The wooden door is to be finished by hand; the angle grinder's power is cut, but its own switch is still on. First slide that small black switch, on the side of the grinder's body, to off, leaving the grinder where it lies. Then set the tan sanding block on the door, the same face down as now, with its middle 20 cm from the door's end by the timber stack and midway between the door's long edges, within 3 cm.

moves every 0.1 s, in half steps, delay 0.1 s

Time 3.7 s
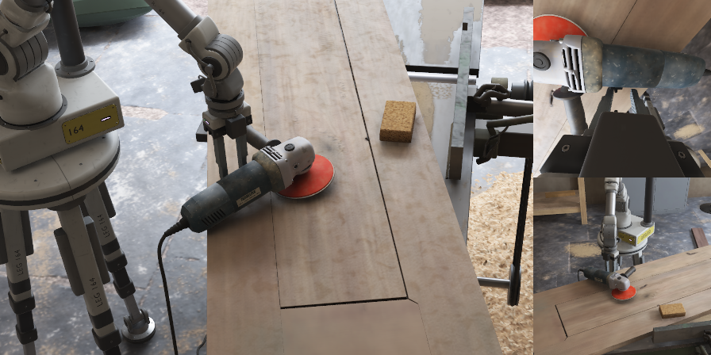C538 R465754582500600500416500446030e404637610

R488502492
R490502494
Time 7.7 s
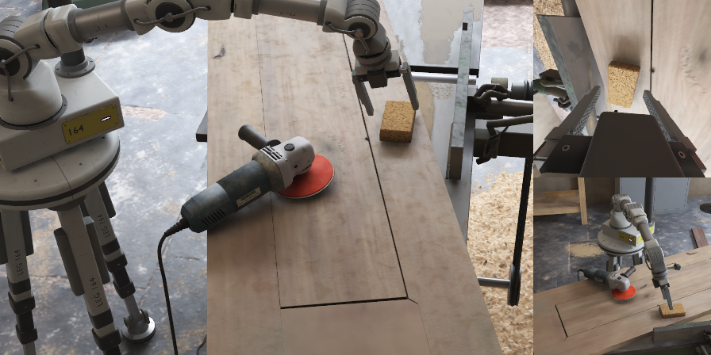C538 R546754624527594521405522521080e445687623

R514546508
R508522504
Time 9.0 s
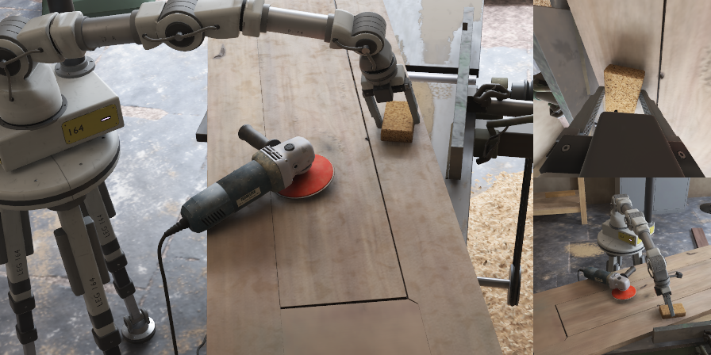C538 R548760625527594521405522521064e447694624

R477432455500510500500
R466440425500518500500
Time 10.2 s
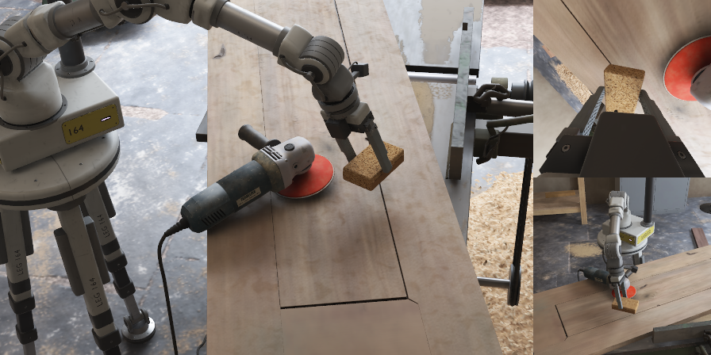C538 R527747568534594504430523567064e431669603

R455500377500534500500
R455500377500534500500
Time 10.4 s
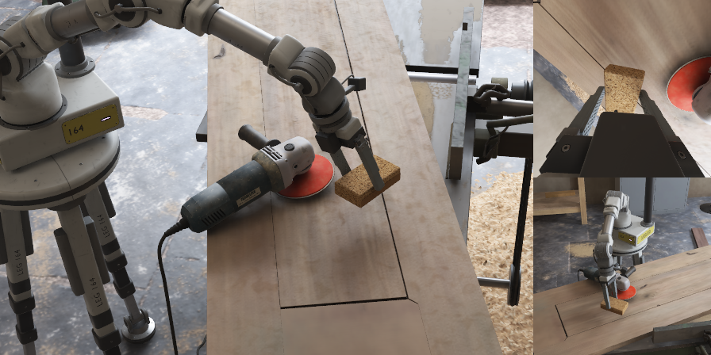C538 R523747556534594500438523575064e429670599

R455500379500532500500
R455502379500528500500
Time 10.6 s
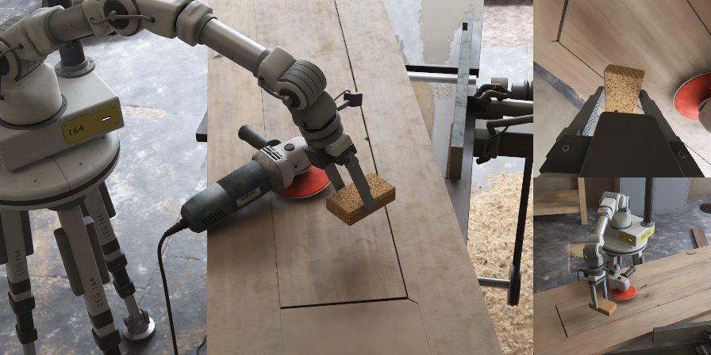C538 R520747547534594497444523580064e429671596

R455510381498518500500
R459524389
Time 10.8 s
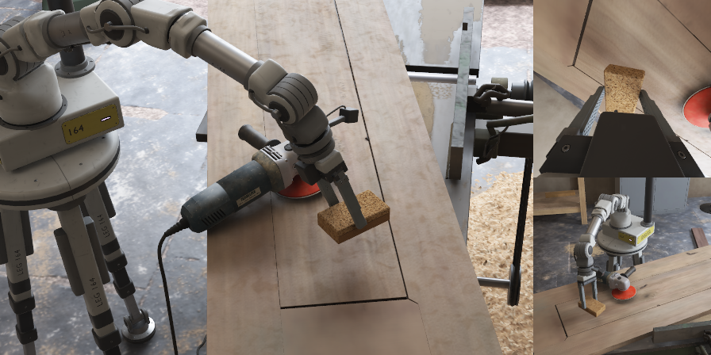C538 R514747533533594493454522586064e427678589

R468546417
R481562446500500500500
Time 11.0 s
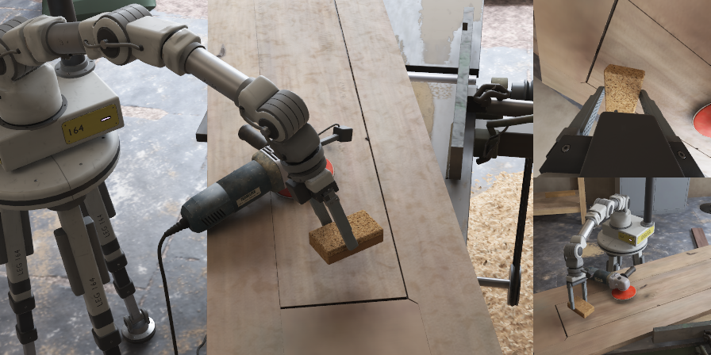C538 R510750523533594492455523586064e426685583

R491556476
R498538490
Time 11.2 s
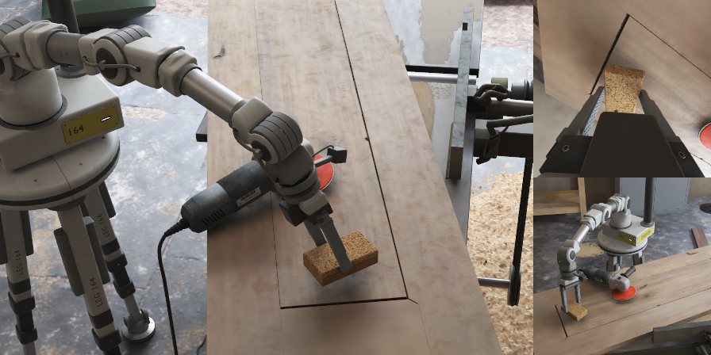C538 R509756518533594492455523586064e425690581

R500516500
hold
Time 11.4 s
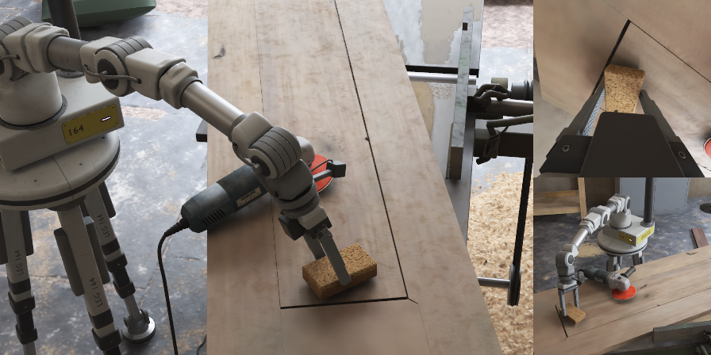C538 R509759518533594492455523587064e426691581

hold
hold
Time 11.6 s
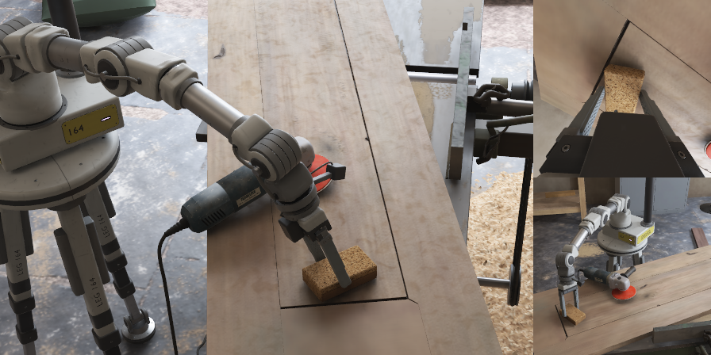C538 R509760518533594492455523586064e425691581

hold
R500502500500500500516
hold
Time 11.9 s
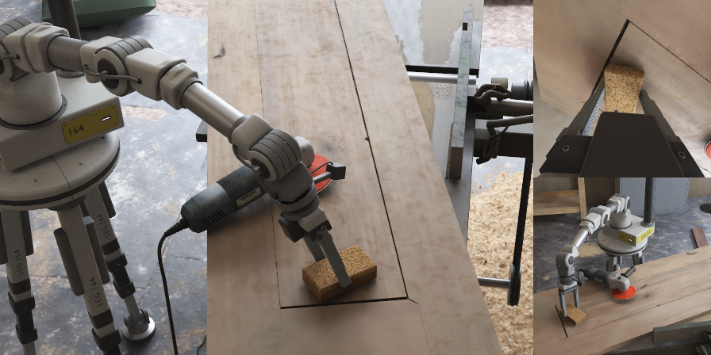C538 R509760518533594492455523586065e425691581

hold
hold
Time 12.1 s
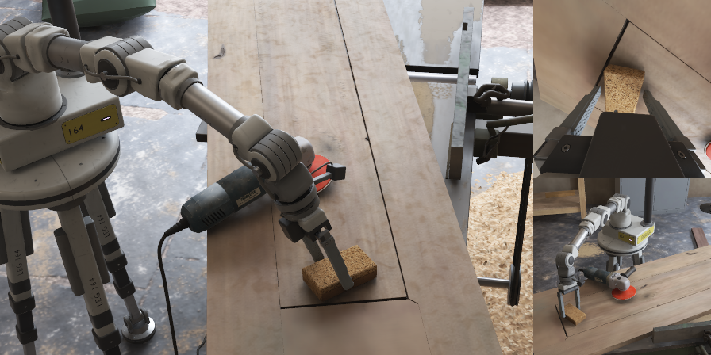C538 R509760518533594492455523586080e426691581

R500496500
R494478502
R486456502
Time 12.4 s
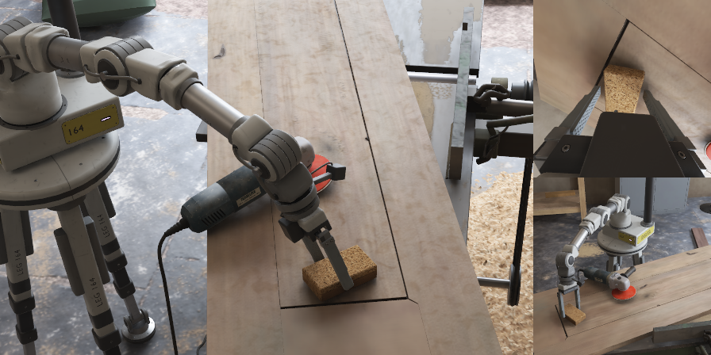C538 R508760518533594492455523586080e425690581

R480432504
R478418505
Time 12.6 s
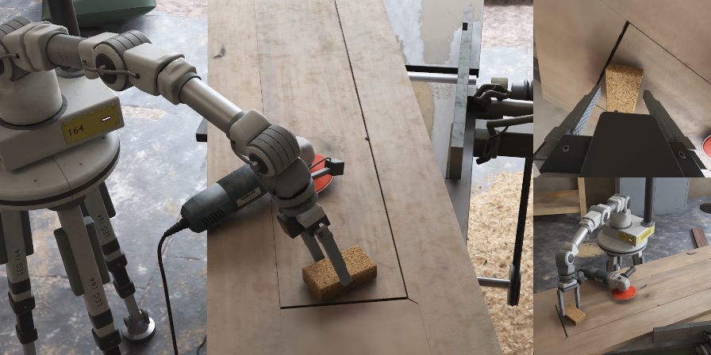C538 R507755518533594492455523586080e424684582

R480412504
R482416504
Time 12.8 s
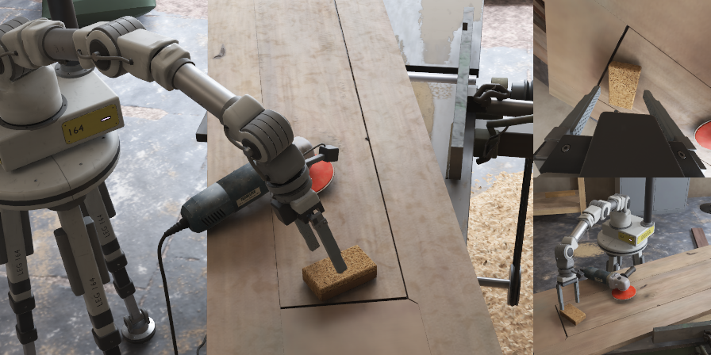C538 R505747519533594492455523586080e422678583

R488434504
R492450502
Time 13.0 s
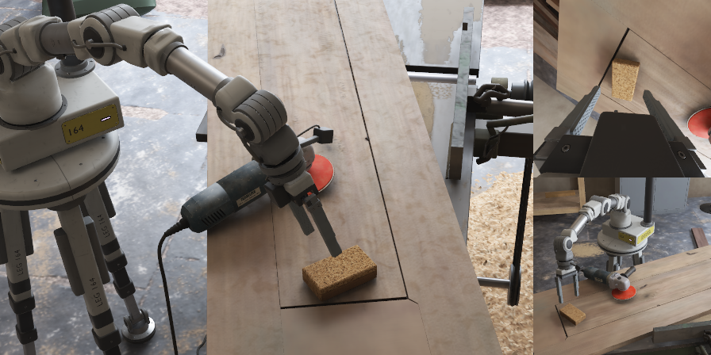C538 R503739519533594492455523586080e421674584

R496470500
R496484500
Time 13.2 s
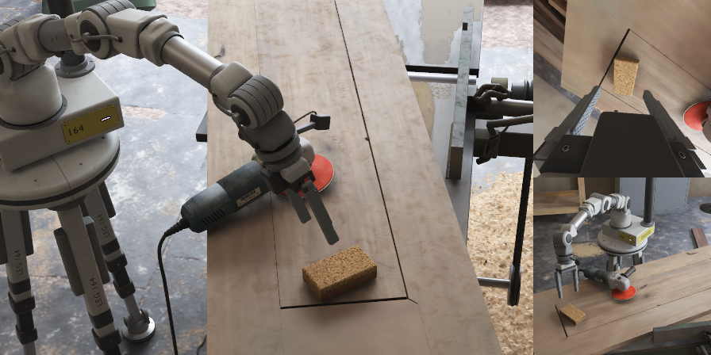C538 R503734519533594492455523586080e421673584

R498494500
hold
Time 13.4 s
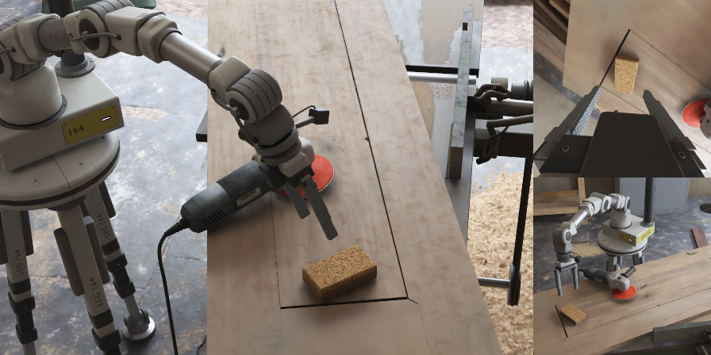C538 R503733519533594492455523586080e420673584

hold
hold
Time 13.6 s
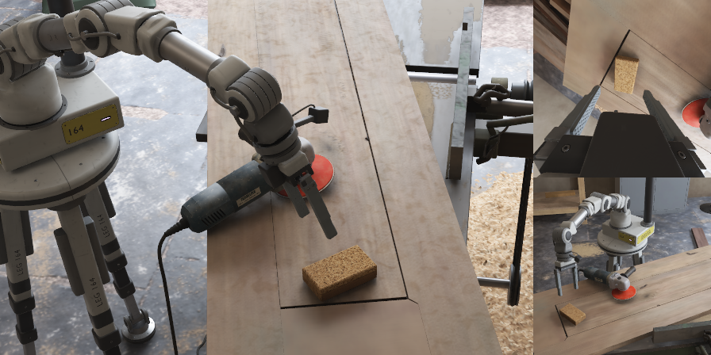C538 R502733519533594492455523586080e420673584

hold
hold
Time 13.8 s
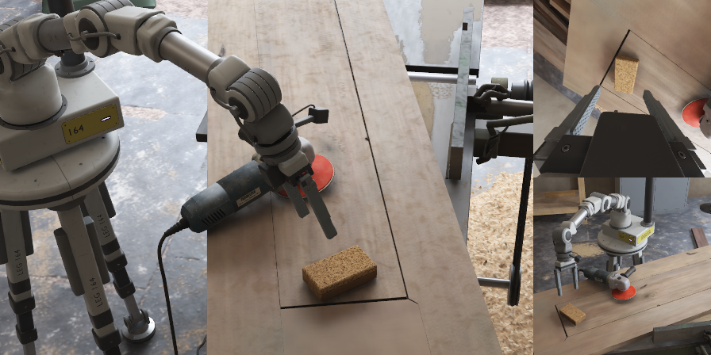C538 R502733519533594492455523586080e420673584

hold
hold
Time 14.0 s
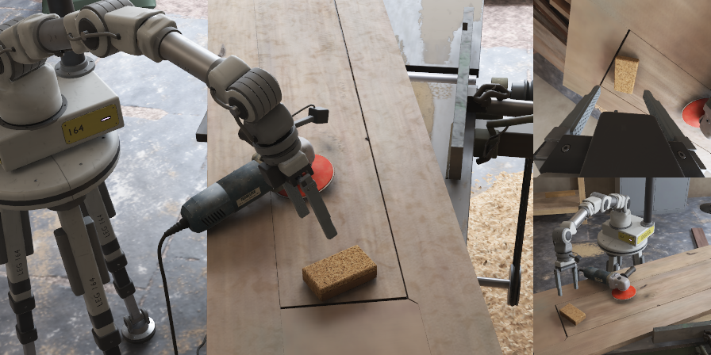C538 R502733519533594492455523586080e420673584

hold
hold
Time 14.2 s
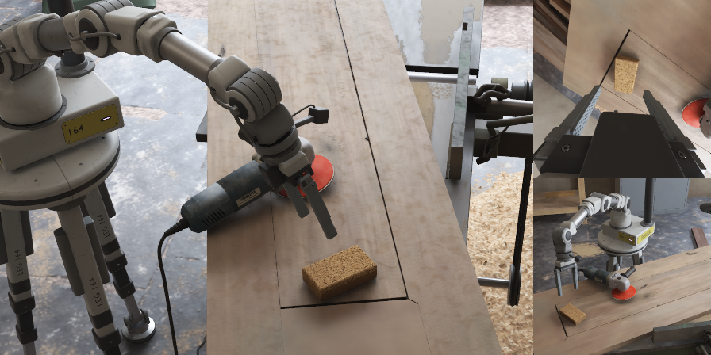C538 R502733519533594492455523586080e420673584

done
